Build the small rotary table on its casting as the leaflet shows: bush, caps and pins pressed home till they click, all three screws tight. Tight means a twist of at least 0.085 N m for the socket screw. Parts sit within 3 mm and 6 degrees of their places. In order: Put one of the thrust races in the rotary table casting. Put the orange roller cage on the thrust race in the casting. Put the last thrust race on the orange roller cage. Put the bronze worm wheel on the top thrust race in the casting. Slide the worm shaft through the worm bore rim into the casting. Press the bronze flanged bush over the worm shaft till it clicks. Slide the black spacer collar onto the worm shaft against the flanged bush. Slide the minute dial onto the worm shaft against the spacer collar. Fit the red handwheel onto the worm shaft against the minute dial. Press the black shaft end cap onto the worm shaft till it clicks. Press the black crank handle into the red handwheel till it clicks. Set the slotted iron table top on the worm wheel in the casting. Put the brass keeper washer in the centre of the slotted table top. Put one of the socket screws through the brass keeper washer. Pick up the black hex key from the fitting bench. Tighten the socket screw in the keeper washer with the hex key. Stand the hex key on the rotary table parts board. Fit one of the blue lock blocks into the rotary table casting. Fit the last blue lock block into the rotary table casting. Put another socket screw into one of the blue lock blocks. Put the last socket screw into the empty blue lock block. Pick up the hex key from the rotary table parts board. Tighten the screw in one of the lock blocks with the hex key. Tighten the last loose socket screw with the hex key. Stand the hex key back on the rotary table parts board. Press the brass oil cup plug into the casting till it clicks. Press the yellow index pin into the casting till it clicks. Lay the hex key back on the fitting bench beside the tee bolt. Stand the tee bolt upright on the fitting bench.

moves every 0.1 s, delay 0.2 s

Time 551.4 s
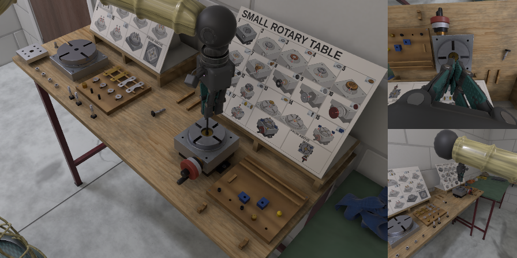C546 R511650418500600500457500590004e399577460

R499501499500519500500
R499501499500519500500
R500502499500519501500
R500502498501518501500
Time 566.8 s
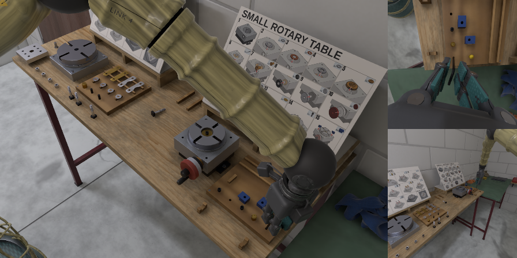C546 R545672351495599511591500542020e454547377

hold
R499498500500500500504
R499496500
R500492499
R500489499
R500486499
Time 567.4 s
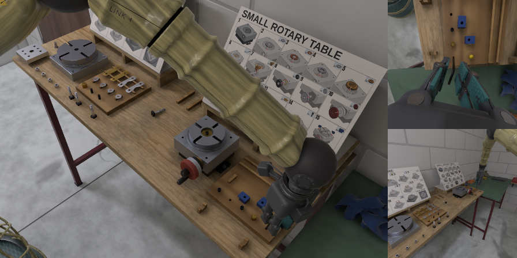C546 R545671351494599511591500542024e454547377

R500484500
R498484503498498499500
R495485507496496497500
R491490514493493495500
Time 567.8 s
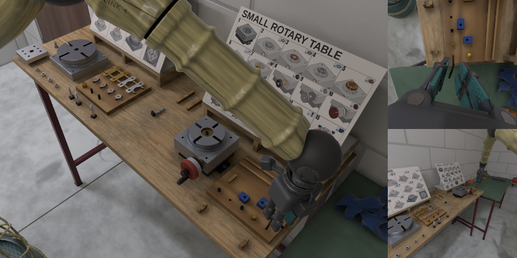C546 R546665351495599511590500543024e452544377

R488497521490491494500
R487502526488490494500
R487505527488490494500
R486509527490490493500
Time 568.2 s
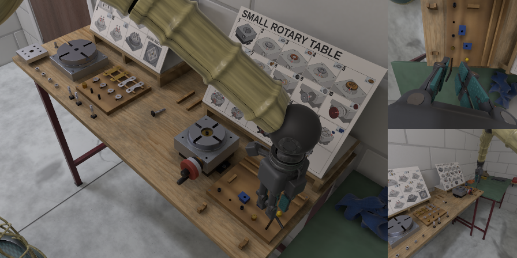C546 R542663358502600499585499553024e446540388

R486512527491491493500
R486516527492492494500
R488519524494493496500
R493517515496496497500
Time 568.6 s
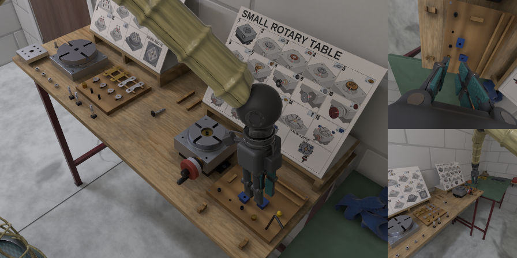C546 R536667369513598485576500564024e437540406

R496514507
R498513502500499500500
R499512500
R499511500500500500500
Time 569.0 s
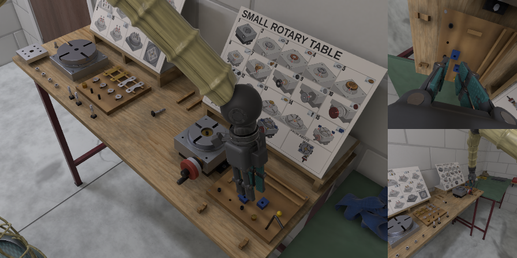C546 R533675375517597481573500568024e433544415

R499510500
R499507500
R499504499
hold
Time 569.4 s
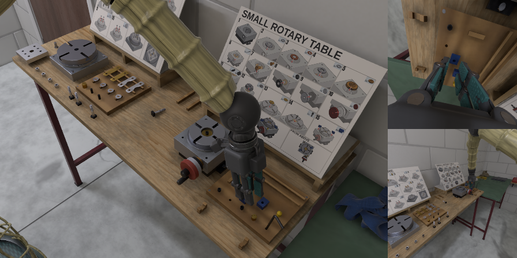C546 R533680375517597481573500569024e435546415

hold
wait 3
R500500501
hold
R500499502
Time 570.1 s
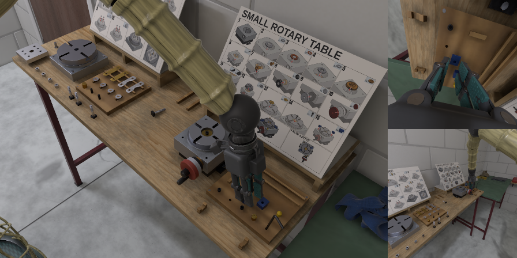C546 R533680375517597481573500569024e436547415

hold
hold
hold
hold
hold
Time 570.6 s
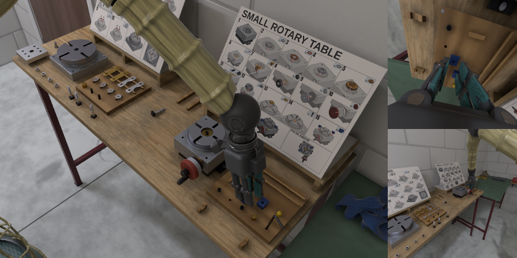C546 R533680375517597481573500569024e435547415

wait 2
R499500500
R499501500
R499502499
R499502499
R499503500
R499503500
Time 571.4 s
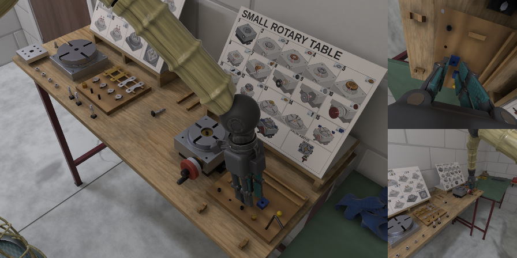C546 R533681375517597481573500569024e436547415

R499503500
R499503500
R499503500
R500503500
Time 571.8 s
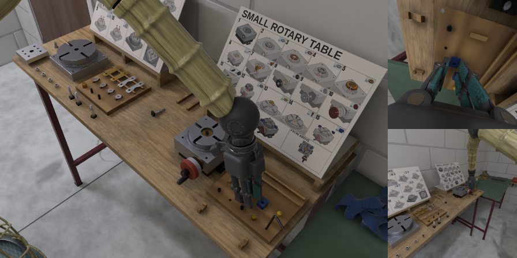C546 R533682375517597481573500569024e436548415

hold
R499501500
hold
hold
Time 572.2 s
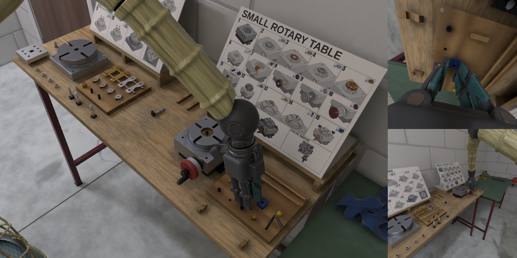C546 R533684375517597481573500569024e437549415

hold
hold
hold
R500499500
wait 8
R499500500500500500476
hold
hold
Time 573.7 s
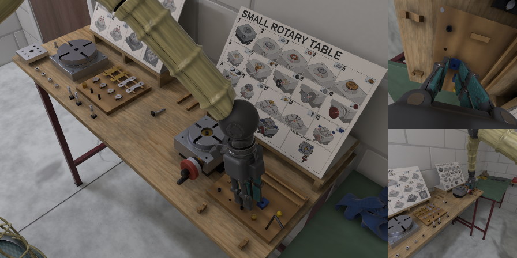C546 R533684375517597481573500569024e437549415

R500499500
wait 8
R499498500
R499496500
R500493500
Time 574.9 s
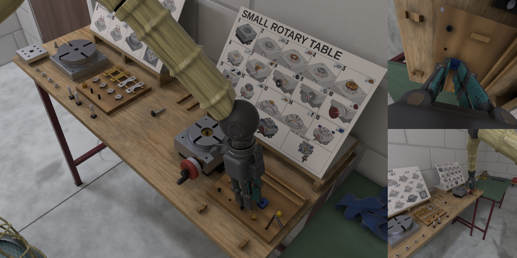C546 R533684375517597481573500569020e437549414

R500491500
R500488500
R499485500
R498484501
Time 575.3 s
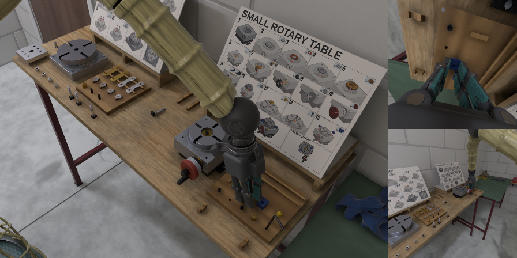C546 R533682375517597481573500569020e436548414

R498484503500498500500
R499482506500495500500
R499480510500493500500
R497482514500490500500
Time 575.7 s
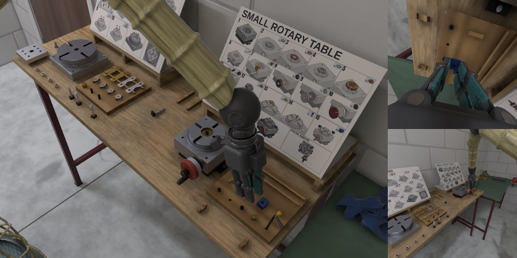C546 R533675375518597481572500570020e433544415

R496484517500488500500
R497485518500487500500
R497485518500487500500
R496487519500488500500
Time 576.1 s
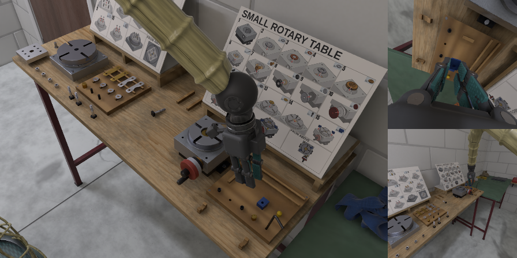C546 R532668381520597484561500579020e429537413

R496489521500487500500
R496492522500487500500
R496494524501488500500
R497496525501487500500
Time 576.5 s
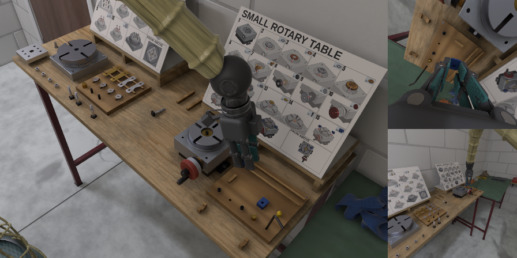C546 R531662389523597488544500590020e425531411

R496498527500487501500
R496498527500488501500
R496498527500488500500
R496499526501488500500e499495494
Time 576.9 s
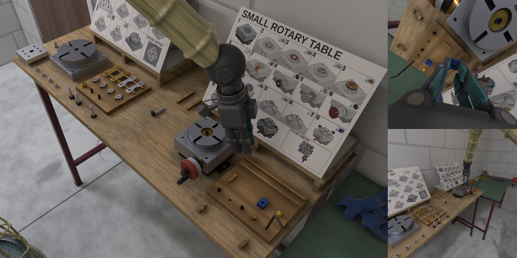C546 R529661400524597493526500596020e423528410

R496500526501489500500e502494490
R497501524500490500500e504495487
R497503520500491500500
R498506512501494500500
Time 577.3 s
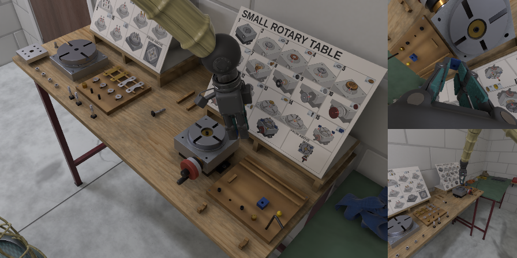C546 R528661412525597498509500600020e422526408

R499507505
R500507501e505502497
R500506500500500500500
R499503500
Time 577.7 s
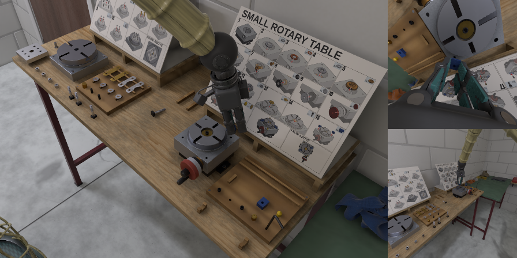C546 R527663417525597500500500600020e424526406

R499502500
hold
hold
hold
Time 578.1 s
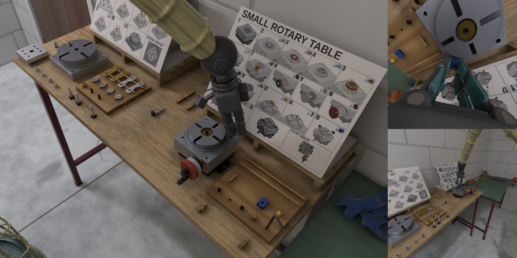C546 R527665417525597500500500600020e425527406

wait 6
R499500501
R499501501
R499502500
R500503500
R500504500
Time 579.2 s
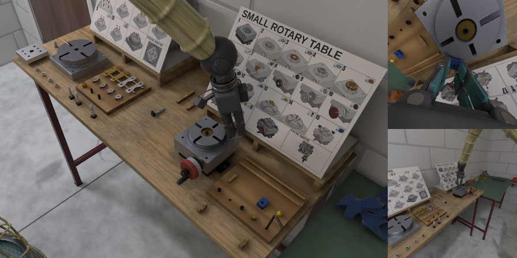C546 R527666417525597500500500600020e426527406

R499504500
R499503500
R500503500
R500502500
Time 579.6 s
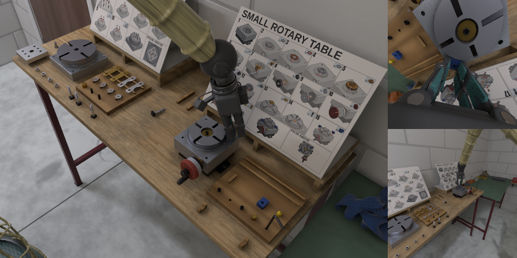C546 R527668417525597500500500600020e426528406

R500501500
R499500500
R499500500
hold
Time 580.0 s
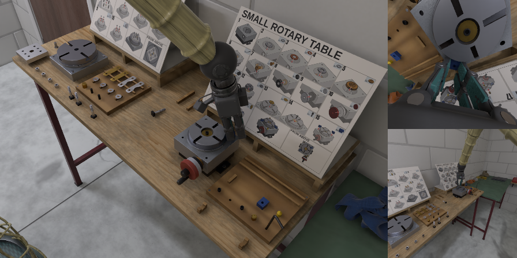C546 R527669417525597500500500600020e427529406

hold
hold
hold
hold
hold
hold
hold
R499500500
R499501500
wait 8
R500500500
hold
R500499500
hold
hold
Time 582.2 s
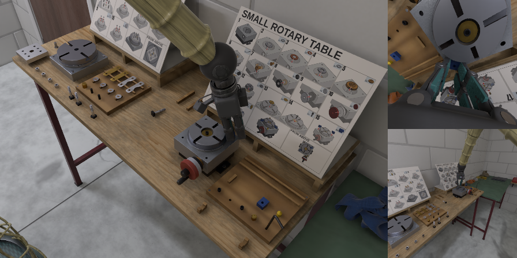C546 R527669417525597500500500600020e427529406

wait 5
R499499501500500500515
R499499501500500500507
hold
R500500500
hold
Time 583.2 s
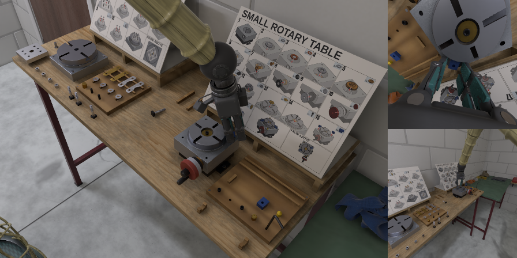C546 R527669417525597500500500600035e427529406

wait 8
R499498500
R499496500
R500493500
R500490500
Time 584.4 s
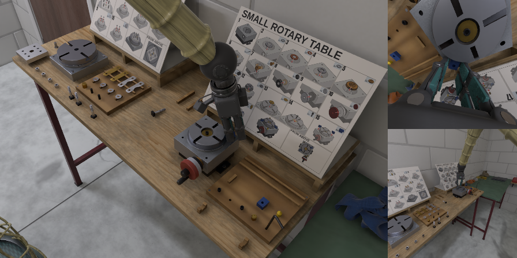C546 R527669417525597500500500600027e427529406

R500488500
R500487499500501500497
R501488496500506500500
R502489493499512500500
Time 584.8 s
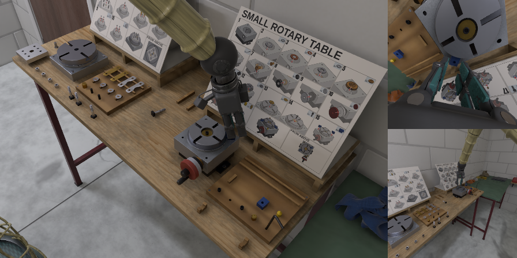C546 R527665417525597500500500600027e425527406

R504494490499516500500
R504498488500518500500
R505500486500519500500
R505499487500518500500
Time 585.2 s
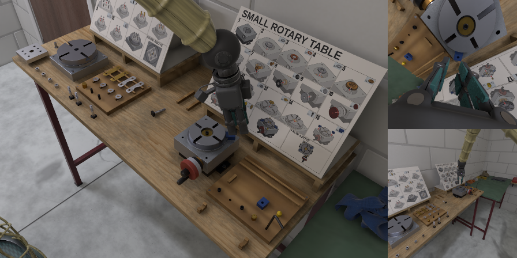C546 R528661414525597496515500599024e422527410

R504499489499518500500e499512515
R504498488499519499500
R504499487500519499500e496520525
R504500487500519500500
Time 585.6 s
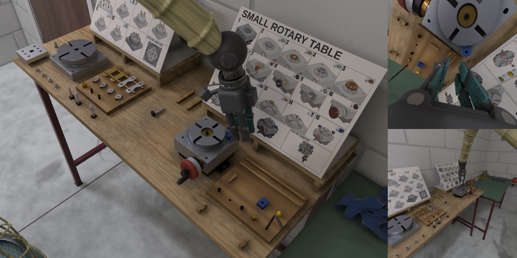C546 R531661409522597489542500591024e421532417

R505500489499518500500
R505499487499518500500
R504499487500519500500
R504500488500519500500
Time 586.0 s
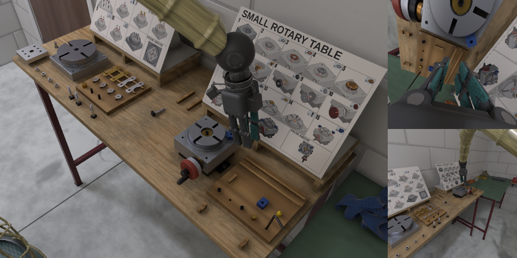C546 R533660403519597483566500575024e421540426

R504501488500519499500
R503502488500518499500
R502502487499518500500
R503503486499519500500
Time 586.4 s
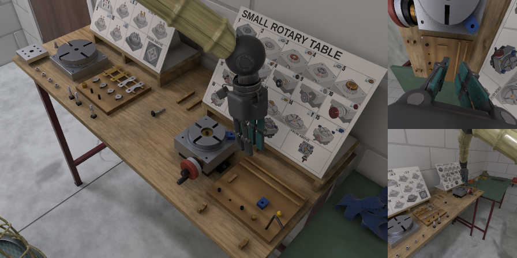C546 R535661398513597478585500553024e423547429

R503504488500519500500
R503505488500518500500
R502504487500518500500
R502504487500518500500
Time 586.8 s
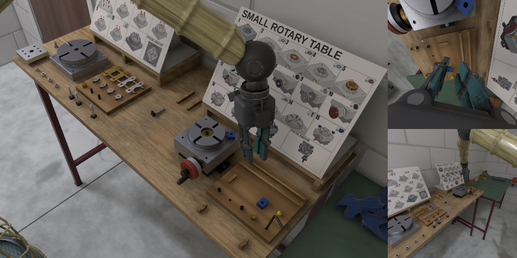C546 R536662392507597475596500526024e426554431

R502504486500519500500
R502505487500519500500
R502504488500519500500
R502504487500519500500
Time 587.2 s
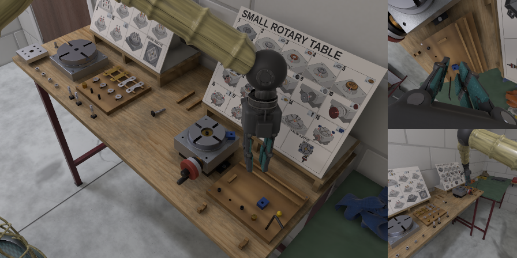C546 R537664386499597474600500499024e431561430

R502504487500518500500
R502504487500518500500
R502505488500518500500
R502505488500518500500
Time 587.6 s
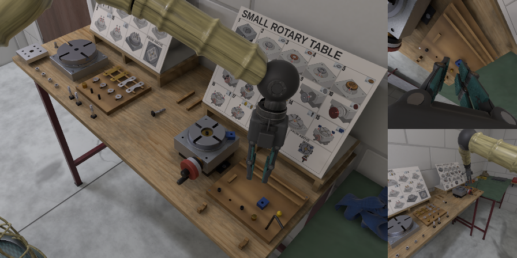C546 R538666381492597476595500470024e436566428

R502504488500519500500
R502505488500519500500
R502507488500518500500
R502509489500516500500
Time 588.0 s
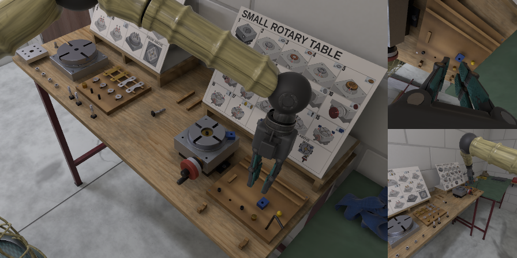C546 R540668375485597479583501445024e441571424

R501511493500510500500
R500513497500505500500
R499512499
R499512498
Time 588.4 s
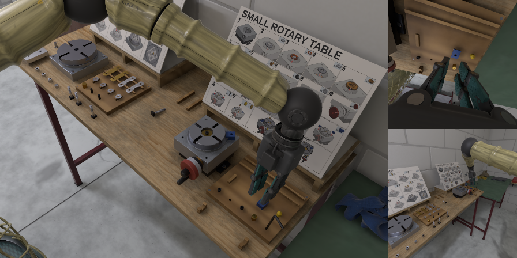C546 R541673371480597483569501427024e446576420

R500511499500500499500
R500510500
R499506501
R499503502
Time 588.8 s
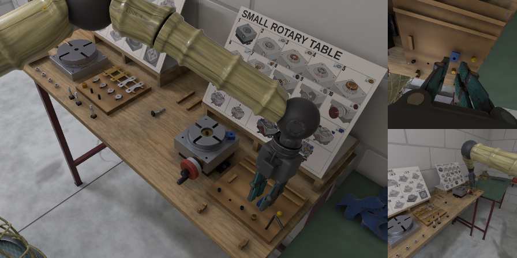C546 R541678370480597483567500426024e447579420

hold
R499500501
hold
hold
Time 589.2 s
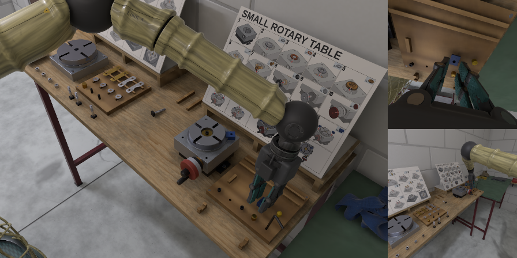C546 R541680371481597483567500426024e447580420

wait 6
R499500500
R499501500
R500502500
R500503500
R499503500
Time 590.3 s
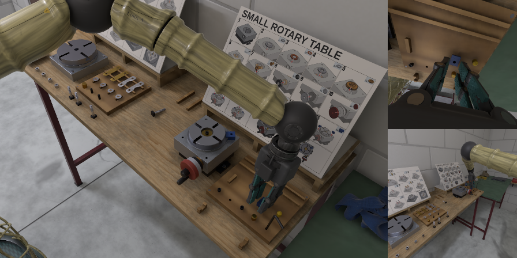C546 R541681371481597483567500426024e447581420

R499503500
R499503501
R499503500
R500502500
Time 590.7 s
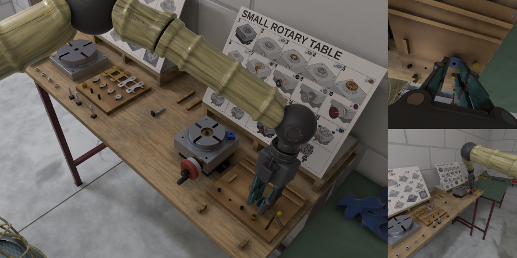C546 R541683371481597483567500426024e447582420

R500501500
R499501500
R499500500
hold
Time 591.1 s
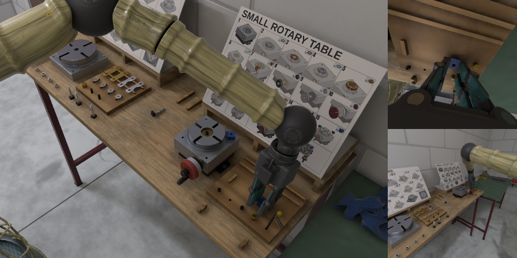C546 R541684371481597483567500426024e448582420

hold
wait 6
R499499500500500500476
hold
hold
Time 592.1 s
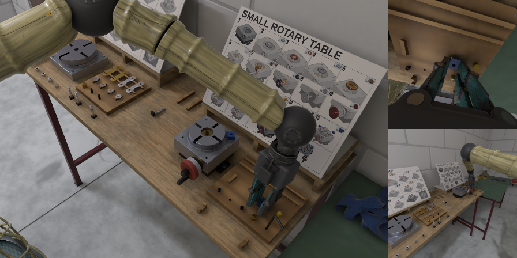C546 R541684371481597483567500426024e448582420

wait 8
R499498501
R499496501
R500493500
R500491499
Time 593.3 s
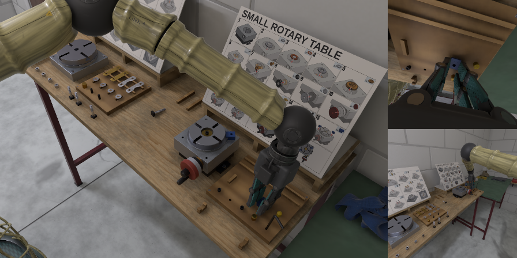C546 R541684371481597483567500426020e448582420

R499489500
R499486501
R499484501
R498484501
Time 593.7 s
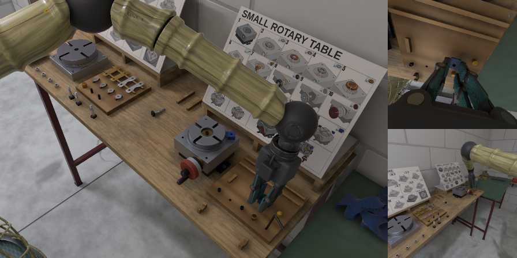C546 R541680371481597483567500426020e447580420

R496483502500502500500
R494483504499503500500
R490483508499505500500
R485482513500507501500
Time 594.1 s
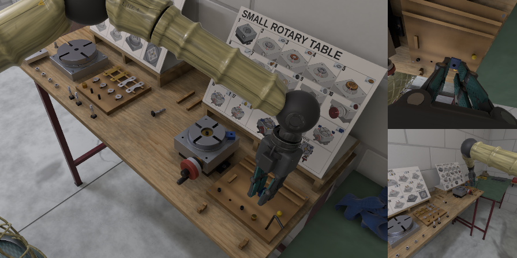C546 R540673371481597483566500425020e445576421

R482482514500508501500
R482484514500508500500
R482485514500508500500
R481485515500509500500
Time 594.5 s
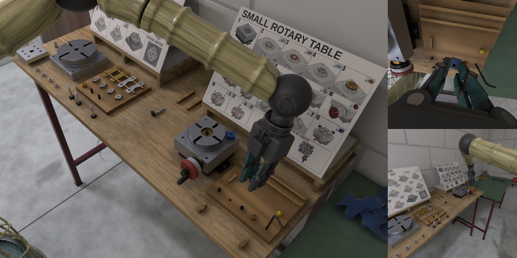C546 R534666376479597485558500419020e440572426

R480487517500509501500
R480489518500508501500
R480492518500508500500
R480495518500508500500
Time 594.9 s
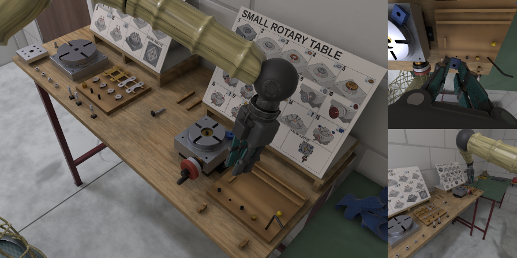C546 R525660383477597488547500412020e433567431

R479497519500508501500
R479499519500508501500
R480500519500508500500
R480499519500507500500
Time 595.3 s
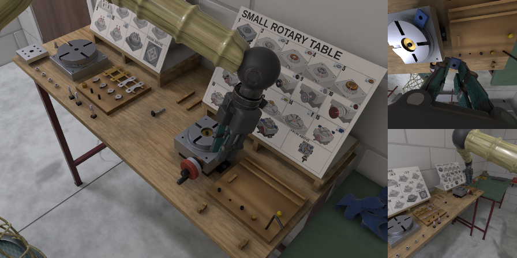C546 R516658391476597491536500407020e425564438

R480498519500507501500
R480499519500508501500
R480499519500508500500
R479499519500507500500
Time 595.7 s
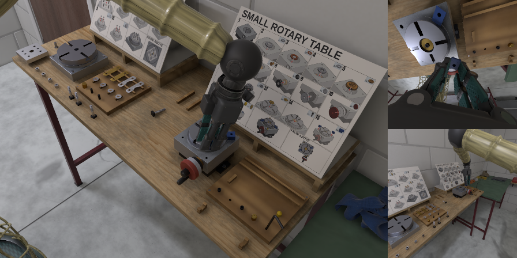C546 R508658400474596493525500403020e417563444

R479499519500507500500
R479499518500508500500
R480499519500508500500
R480500518500507501500
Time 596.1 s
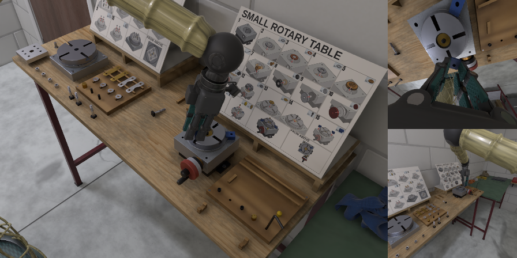C546 R499658408474597496514500401020e409562449

R482502516500507501500
R486504514500506500500
R492506509
R496508503500501500500
